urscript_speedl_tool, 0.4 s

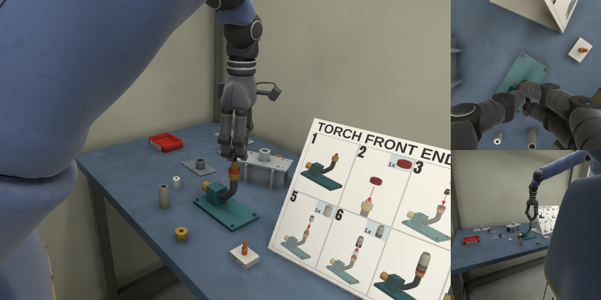R 36 315 699, 0 100 -1, -37 -1 -93, 0, tips 0 -12 176, 15 4 175, -15 13 178. Camera 495, 1 41 91, 100 -2 0

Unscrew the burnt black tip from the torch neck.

speedl(in_tool([-0.007, -0.010, 0.000, -0.01, 0.00, -1.85]), a=5)
rq_move(255)
set_thumb([0.000, 0.000, 0.000])
set_index([0.000, 0.000, 0.000])
set_middle([0.000, 0.000, 0.000])
